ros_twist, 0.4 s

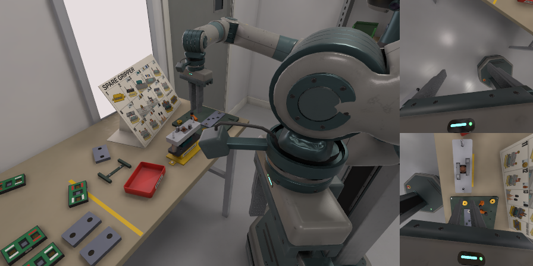R 559 -203 157, -1 0 -100, 71 -70 0, 22. L 462 429 276, 0 0 -100, 0 -100 0, 128. Base. Camera 563 588 604, -2 -81 -59, -100 3 -1

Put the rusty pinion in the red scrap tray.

right_twist: {linear: {x: 0.088, y: 0.153, z: -0.011}, angular: {x: 0.01, y: 0.00, z: -0.18}}
right_gripper: {position: 0.022}
left_twist: {linear: {x: 0.000, y: 0.002, z: -0.001}, angular: {x: 0.00, y: 0.00, z: 0.00}}
left_gripper: {position: 0.128}
cmd_vel: {linear: {x: 0.000, y: 0.000}, angular: {z: 0.000}}
